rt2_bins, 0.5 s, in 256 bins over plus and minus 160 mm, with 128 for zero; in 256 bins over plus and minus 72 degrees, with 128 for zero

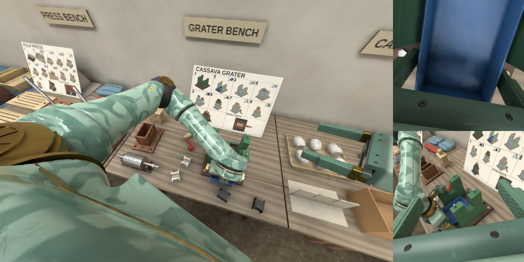R 444 -104 1079, 22 92 -34, 97 -25 -5, 110. L 366 58 794, 23 6 -97, 30 -95 1, 110. Base. Camera 141 41 1338, 52 34 -79, 55 -84 0

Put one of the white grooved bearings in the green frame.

0 128 128 128 128 128 128 0 87 115 138 128 128 128 1 128 128 128
